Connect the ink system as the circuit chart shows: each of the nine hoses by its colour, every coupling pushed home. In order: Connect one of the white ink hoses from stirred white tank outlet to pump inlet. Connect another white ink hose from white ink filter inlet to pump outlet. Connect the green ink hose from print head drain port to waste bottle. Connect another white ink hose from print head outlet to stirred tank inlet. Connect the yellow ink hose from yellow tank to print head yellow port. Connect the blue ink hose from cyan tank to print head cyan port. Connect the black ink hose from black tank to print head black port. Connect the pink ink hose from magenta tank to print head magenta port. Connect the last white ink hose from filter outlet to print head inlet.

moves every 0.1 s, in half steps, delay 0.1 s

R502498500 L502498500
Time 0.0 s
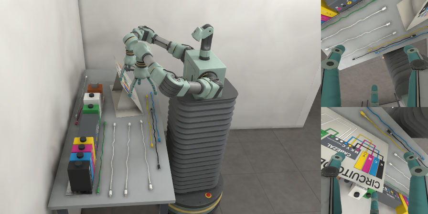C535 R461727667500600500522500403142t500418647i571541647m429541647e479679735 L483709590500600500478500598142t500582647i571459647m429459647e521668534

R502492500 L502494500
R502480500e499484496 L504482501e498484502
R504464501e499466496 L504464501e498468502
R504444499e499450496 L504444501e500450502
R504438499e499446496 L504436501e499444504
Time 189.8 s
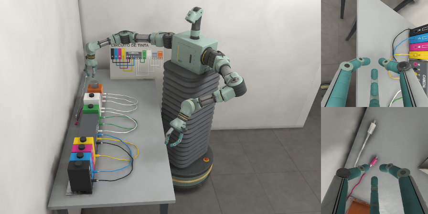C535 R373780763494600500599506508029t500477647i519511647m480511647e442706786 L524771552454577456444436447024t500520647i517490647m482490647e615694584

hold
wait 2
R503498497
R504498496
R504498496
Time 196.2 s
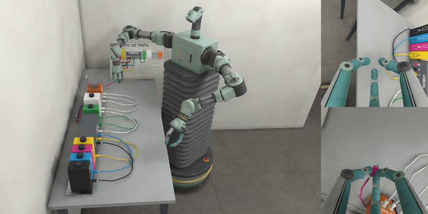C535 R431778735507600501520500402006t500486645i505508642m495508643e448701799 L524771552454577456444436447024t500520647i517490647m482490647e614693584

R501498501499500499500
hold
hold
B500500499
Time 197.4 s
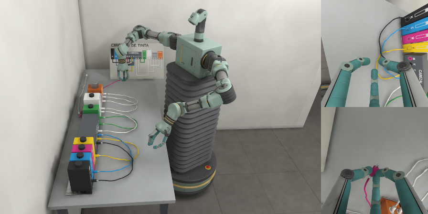C535 R446778747507600499495499400006t500486645i505508642m495508643e475701805 L490771547444577469433436463024t500520647i517490647m482490647e589694558

B520547420
B520546420
B520545423
R500498500 B518543428
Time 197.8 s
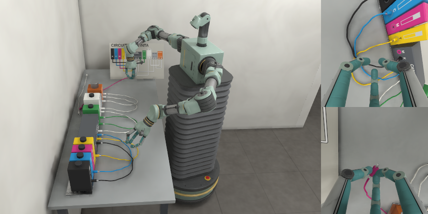C535 R461778755506600497472499404006t500486645i505508642m495508643e503701805 L459771550438577482426436479024t500520647i517490647m482490647e558693539

B516539436
B514533445
B511526456
B507519468
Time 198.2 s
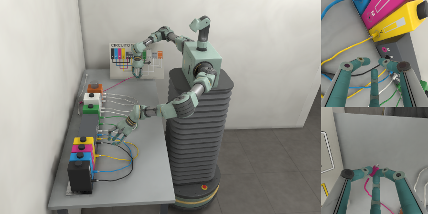C535 R472777758506600496458499409006t500486645i505508642m495508643e523701801 L439771555437577492424436490024t500520647i517490647m482490647e533693529

B504511482
hold
hold
hold
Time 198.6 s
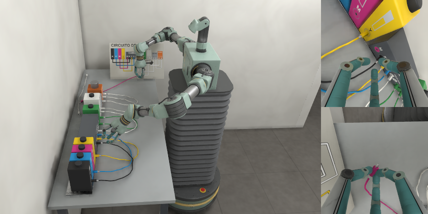C535 R474778759506600496456499410006t500486645i505508642m495508643e527701800 L437771557436577493424436492024t500520647i517490647m482490647e528693528

hold
hold
hold
hold
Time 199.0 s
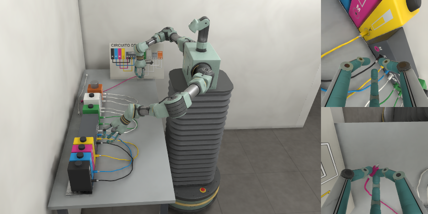C535 R473778759506600496456499410006t500486645i505508642m495508643e527701800 L437771557436577493424436492024t500520647i517490647m482490647e528693528

hold
hold
R508498477502510498500 L508496499
R514498449504520494500 L514496495
R521498417509532493500 L523496492
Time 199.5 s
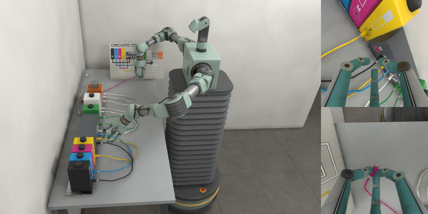C535 R474778757506600496454500411006t500486645i505508642m495508643e525701799 L437771557436577493424436492024t500520647i517490647m482490647e529693527

R526496402509538491500 L527496490
R528498394511542489500 L533496491
R531498390509544487500 L535496489
R529498390511544489500 L541496489
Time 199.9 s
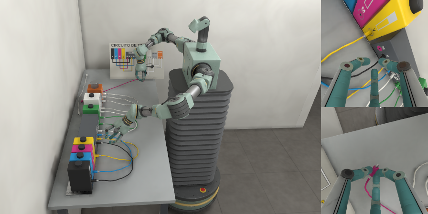C535 R478778741512599500436507424006t500486645i505508642m495508643e513701792 L442771555436577493424436492024t500520647i517490647m482490647e534694525

R529500388509544489500 L541494487
R527500386509540491500 L545494488
R525502384507536492500 L545492488
R523504381506530498500 L545492488
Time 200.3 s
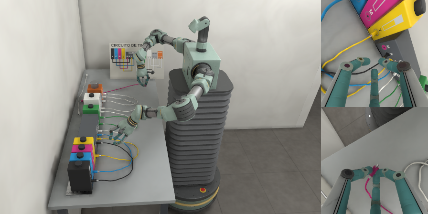C535 R483778721518598502420516442006t500486645i505508642m495508643e498701780 L448770553436577493424436492024t500520647i517490647m482490647e541694522

R522506379504524500500 L543492487
R520506379502518504500 L543494487
R520506379500514504500 L545494488
R519508381500512506500 L545494490
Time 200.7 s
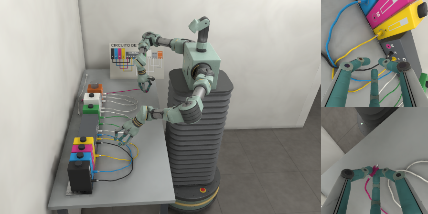C535 R486779700518598502413517454006t500486645i505508642m495508643e485702764 L456769551436577493424436492024t500520647i517490647m482490647e548695519

R519508381500512506500 L547494490
R519510383502512506500 L545494490
R519510383500512506500 L545494490
R519510383500512506500 L543494489
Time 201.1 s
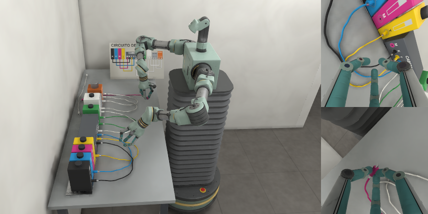C535 R489782677515599502409514462006t500486645i505508642m495508643e475703743 L464769548436577493424436492024t500520647i517490647m482490647e557696517

R519508383500512506500 L545494490
R519510381499512508500 L545492490
R519512381499512508500e488514373 L545492490
R517514381499510510500e496518373 L543492489
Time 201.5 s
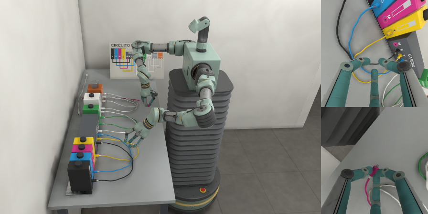C535 R492784657511599501406511468006t500486645i505508642m495508643e471705721 L471768546436577493424436492024t500520647i517490647m482490647e566697516

R517516383499510510500e504520378 L543492489
R517520383499508512500e512522377 L541492491
R519524385499508512500t500529480i474479473 L537492493
R519528387497508512500 L533492493
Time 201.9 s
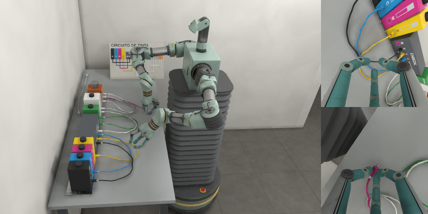C535 R494788636505600501404505473006t500487645i505509642m495509643e473708700 L478767544436577493424436492024t500520647i517490647m482490647e574699516

R516530395497508510500 L527494494
R513534417497506508500 L522496496
R509534441498506504500 L518496497
R505524468 L514496499
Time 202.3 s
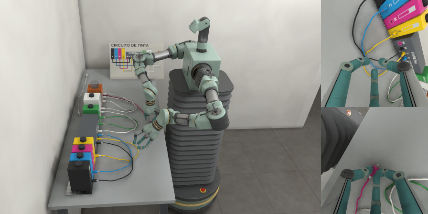C535 R496793621501600501403501477006t500487645i505509642m495509643e477712684 L482767542436577493424436492024t500520647i517490647m482490647e579699516

hold
hold
hold
hold
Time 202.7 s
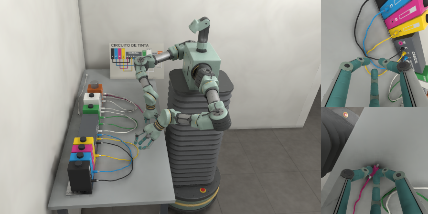C535 R496795618500600500402500478006t500487645i505509642m495509643e478714683 L483767542436577493424436492024t500520647i517490647m482490647e580700516

R502498502
R502498504
R502500506
hold
hold
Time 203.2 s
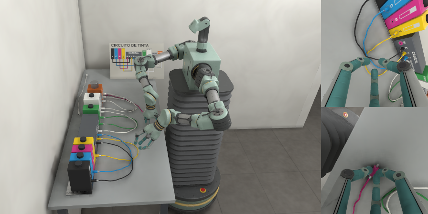C535 R496796619500600500402500478006t500487645i505509642m495509643e478714683 L483767542436577493424436492024t500520647i517490647m482490647e580700516

R502498504
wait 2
R502496502t500527482i475482476m526481475
Rt500514491i488489489m513489489
R502494502t500497500i507500501m494500501
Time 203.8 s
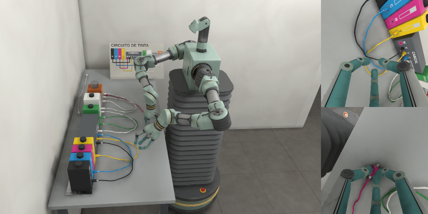C535 R496795619500600500402500478007t500486645i505509642m495509643e478714683 L483767542436577493424436492024t500520647i517490647m482490647e580700516

R502488502t500489502i515505504m485505504
R502462502500496500500t500488502i515505504m485505504
R502432504500492500500t500490502i513504504m486504504
R496404520500484500500t500497500i506501501m493501501
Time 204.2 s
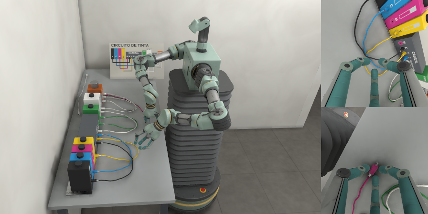C535 R496791619500600500403500476031t500475647i519513646m481513646e477710683 L483767542436577493424436492024t500520647i517490647m482490647e580700516

R491398539500474500500m497500500e479430538
R483418569500464500500e475450568
R477446588500458500500t500501500e475476588
R472466600500454500500
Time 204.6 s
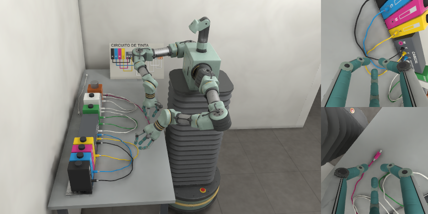C535 R494776628500600499409500459034t500475646i521512646m479513646e473700694 L483767542436577493424436492024t500520647i517490647m482490647e580700516

R472476604502452500500
R472476604502452500500
R472476604502452500500
R470476602502454500500e497498610
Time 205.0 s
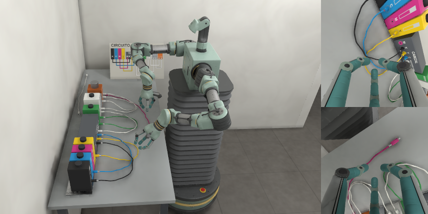C535 R488772646500600500424500435033t500475647i521512646m478513646e471698712 L483767542436577493424436492024t500520647i517490647m482490647e581700516

R468478600502454500500e504502607
R467482594504454500500e507502593
R463482587508452501500e510498579 Le494494500
R461486581512452501500
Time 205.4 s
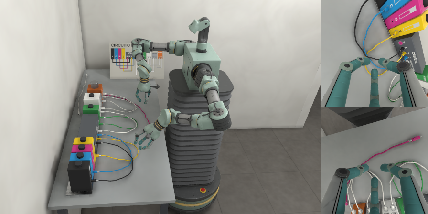C535 R482769662500600501445501417033t500475647i521512646m478513646e472698729 L483767542436577493424436492024t500520647i517490647m482490647e581701516

R458486573514454501500
R457492567516456501500
R453494562518456501500
R451494558520458502500
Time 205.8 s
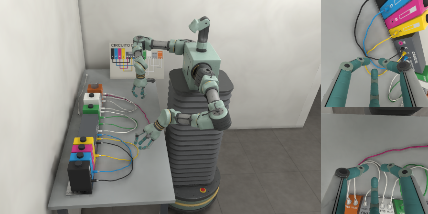C535 R475768674498599510469509405033t500475647i521512646m478513646e473697737 L483767542436577493424436492024t500520647i517490647m482490647e581699516

R449496556522458504500
R450496552524458504500
R450496552524458504500
R450496552522458504500
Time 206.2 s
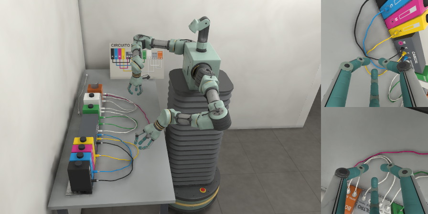C535 R465767683492597522494521402033t500475647i521512646m478513646e474696739 L483767542436577493424436492024t500520647i517490647m482490647e581699516

R450496552522458504500e505514516
R450496552522458504500e505516516
R450496552522458504500
R452496552522458504500
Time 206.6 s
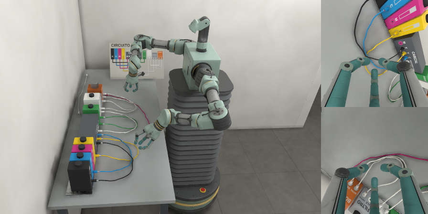C535 R456767692484594531517533407033t500475647i521512646m478513646e475698742 L483767542436577493424436492024t500520647i517490647m482490647e581699516

R452496552522458504500
R452494550522458504500
R450496552522458504500
R450496552522458504500
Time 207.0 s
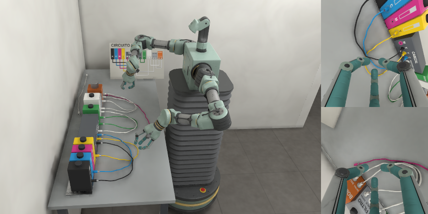C535 R447766701474589537539545419033t500475647i521512646m478513646e476700747 L483767542436577493424436492024t500520647i517490647m482490647e581700516

R452498552522458504500
R452496552522458506500
R458496551520460506500
R471496538514472503500
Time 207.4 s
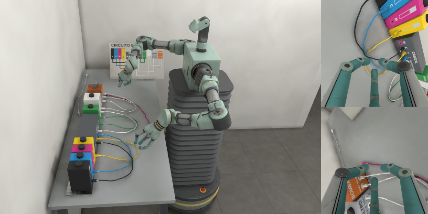C535 R437766710461583540557556440033t500475647i521512646m478513646e479704753 L483767542436577493424436492024t500520647i517490647m482490647e581700516

hold
hold
hold
hold
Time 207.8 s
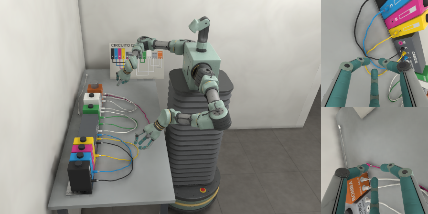C535 R436766712459582540559557443033t500475647i521512646m478513646e480705755 L483767542436577493424436492024t500520647i517490647m482490647e581700516

hold
hold
R511502519500504502500t500505500i496498500m504498500 L496500522500486500500
R517506533500508502500 L491504539500470500500
R524510548500512502500m504498500 L482506555500458500500
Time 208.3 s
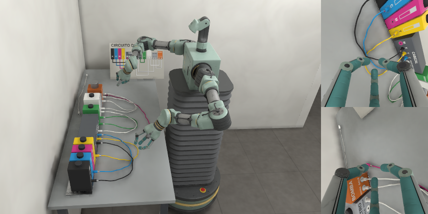C535 R437766713459582541558558442030t500478647i520512646m480512647e481705756 L483768543437577491424436489024t500520647i517490647m482490647e576699516

R524512550502512500500t500503499i496498499m504497499 L477504558500454500500
R526512548502512500500t500509496i489494495m511493495 L473504562500454500500
R528510546502512500500t500499500i500500501m500499500e516510525 L471504562500452500500
R529506542502512502500t500498501m498501501 L475504562500452500500
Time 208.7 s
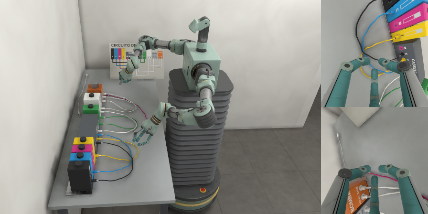C535 R441769722462581545553558439012t500485644i512507644m488507644e483705761 L478769554442577473430436467024t500520647i517490647m482490647e552697518

R531504543502512502500i505503503 L481502565500452500500
R531502541502512502500 L492498570498454502500
R533498539502512502500 L502498572498454502500
R535498537502512502500 L514498575498454500500
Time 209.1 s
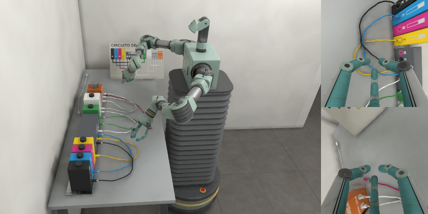C535 R446770728464580548548560436023t500481646i517510647m483509646e486705766 L476770563451577460440436451024t500520647i517490647m482490647e527697529

R536498533502512500500 L524498578500452500500
R536498533502512500500 L536496579500452500500
R536498531502512500500 L546496582500452500500
R538498529502512500500 L554496582500454500500
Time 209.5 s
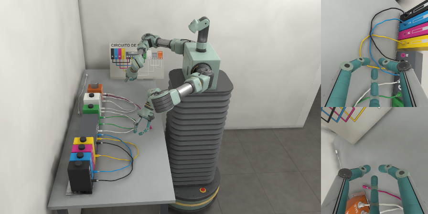C535 R451770734467580551544561433023t500481646i517510647m483510646e489703770 L480770576463577448456436437024t500520647i517490647m482490647e505693547

R540496525502512502500 L558496585500452500500
R540496523502512502500 L556496585500452500500
R540496521502512502500 L547498586500452500500
R541496519502512500500 L535500589500452500500
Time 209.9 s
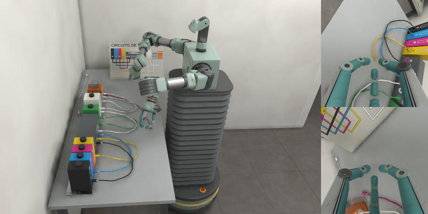C535 R458770739470579554538562431023t500481646i517510647m483510646e491701772 L489770590478577440474436428024t500520647i517490647m482490647e490685571

R541494517502514500500 L525504590500452500500e463496611
R543490515504514500500 L515508589500452498500
R545488514504512500500 L509516591502454498500
R545486510502512500500 L503518591502454500500
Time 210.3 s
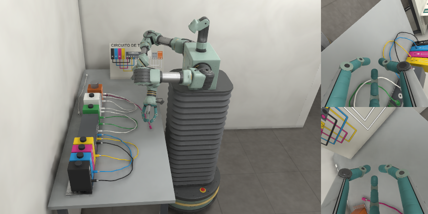C535 R465769742474578557532563429023t500481646i517510647m483510646e491698773 L494771606496576435495435424024t500520647i517490647m482490647e484685590

R546486508502512500500 L501520594502454500500
R548488508502512500500 L499524594500454500500e490528581
R546492506502512500500 L499528590500458500500e492536572
R534514503502508500500 L501540564500470500500e494550548
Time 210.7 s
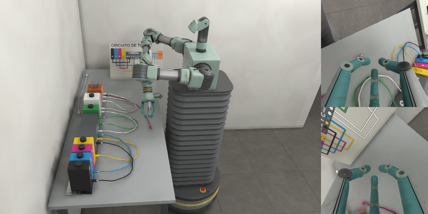C535 R473767744478577560527564428023t500481646i517510647m483510646e491695773 L494775624516576437518435426024t500520647i517490647m482490647e482689605

R522532500502506500500 L501546536502482500500e496552526
R510532497 L503538512
R506518496 L502522500
hold
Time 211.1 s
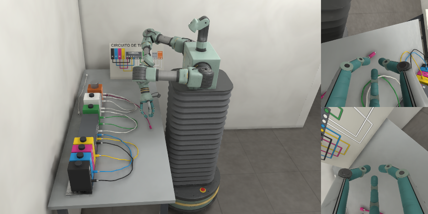C535 R476772744480577561525564427023t500481646i517510647m483510646e490698772 L494782629521576439524435428024t500520647i517490647m482490647e482695608

hold
hold
hold
hold
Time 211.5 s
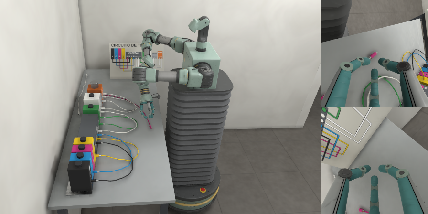C535 R476772744479577561525564427023t500481646i517510647m483510646e490698772 L494782629521577439524436427024t500520647i517490647m482490647e482695608

R502496496
R502496494 L500498496
R502494494
hold
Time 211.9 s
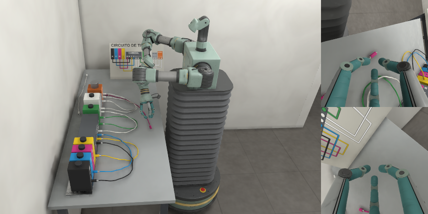C535 R476772744479577561525564427023t500481646i517510647m483510646e490698772 L494782629521577439524436427024t500520647i517490647m482490647e482695608

L502496496
hold
R502498498
L504506494
L507522485500506500500
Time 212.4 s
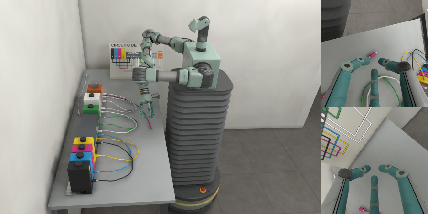C535 R476772744479577561525564427023t500481646i517510647m483510646e490698771 L494782628521577439524436427024t500520647i517490647m482490647e482695608

L512540475500508500500
L514552471500510500500
L512556475500508502500
L509554485
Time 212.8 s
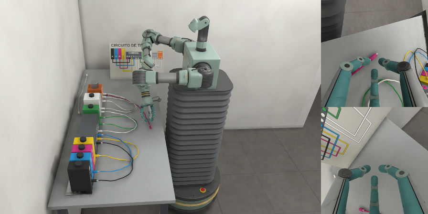C535 R476772744479577561525564427023t500481646i517510647m483510646e490698771 L495789625518576438521436426024t500520647i517490647m482490647e482702605

L505544492
L502526496
L502512498
hold
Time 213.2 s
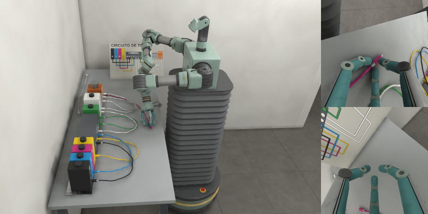C535 R476772744479577561525564427023t500481646i517510647m483510646e490698772 L496795624517576438520436426021t500520647i517495645m483494645e483706606

Li501494502
Lm499494502
Li485504496m515504496
Li482505492m518505493
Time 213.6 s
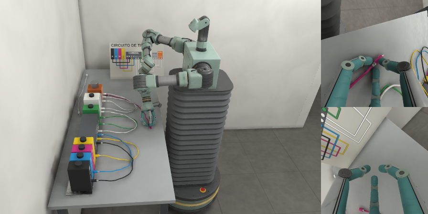C535 R476772744479577561525564427023t500481646i517510647m483510646e490698771 L496796624517577438520436426020t500519647i517496645m483495645e483706606

Li484504493m515504493
Li493501497m507500498
Li491501497m508500498
Li490501496m509501497
